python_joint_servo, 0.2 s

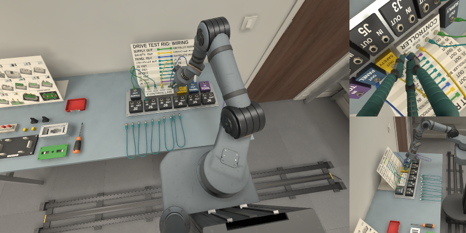R joints 31 -42 60 108 -39 -23 52, 653 79 108, 38 31 -87, -24 94 24, 17. Torso joints 893. Base. Head -8 62. Camera 4 160 908, 46 -7 -88, -14 -99 0
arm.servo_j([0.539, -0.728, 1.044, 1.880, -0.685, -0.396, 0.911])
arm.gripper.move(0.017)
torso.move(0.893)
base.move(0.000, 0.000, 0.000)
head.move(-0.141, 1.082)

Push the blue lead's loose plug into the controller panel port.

arm.servo_j([0.601, -0.777, 1.153, 1.762, -0.622, -0.526, 0.916])
arm.gripper.move(0.000)
torso.move(0.894)
head.move(-0.143, 1.082)
